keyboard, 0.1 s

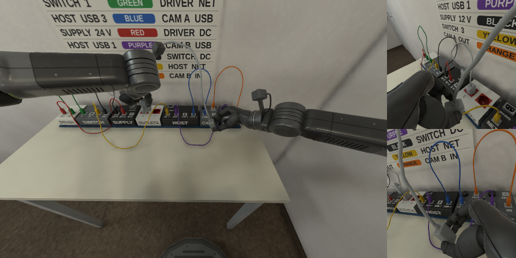R 80 331 355, -77 64 0, 1 1 100, 20, tips 15 27 124, 24 62 126, 6 62 125, -10 43 56, -22 41 51. L -185 268 427, 10 88 46, 93 9 -36, 9, tips 16 -29 124, 16 -60 126, 7 -45 63, -10 -43 56, -22 -42 51. Base. Head 0 35. Camera 465, 0 70 71, 100 0 0

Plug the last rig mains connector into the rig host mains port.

R> a13 f1 w3 j1 x15 L> a3 r2 w7 i1 q4 l1 x9
